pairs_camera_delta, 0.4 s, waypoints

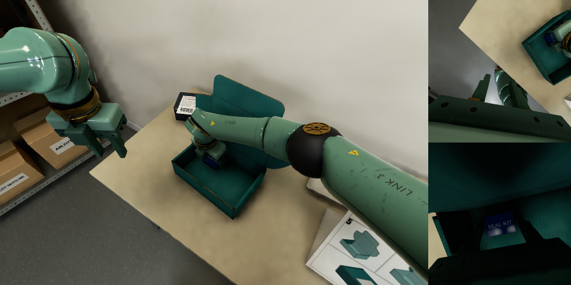R -5 57 708, 14 51 85, 76 49 -41, 72. L -227 19 434, -1 62 78, 100 3 -2, 40. Base. Head 0 50. Camera 608, 0 -64 -77

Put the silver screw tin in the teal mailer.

R: position x=+8 y=-63 z=-89 rotation rx=-0.2 ry=+0.9 rz=+1.2 | L: position x=+0 y=+0 z=+0
